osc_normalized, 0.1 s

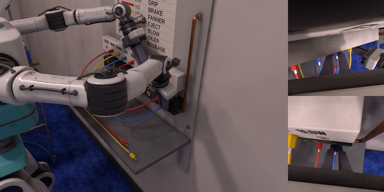R 571 -302 135, 37 24 -90, 0 -97 -26, 14. L 574 -175 242, 10 -50 -86, -1 -87 50, 14. Camera 6 -901 687, 52 67 -53, 80 -61 1

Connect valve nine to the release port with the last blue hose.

[-0.010, -0.001, 0.000, -0.002, 0.005, 0.001, 1.00, -0.013, 0.001, 0.000, 0.000, 0.000, 0.000, 1.00]
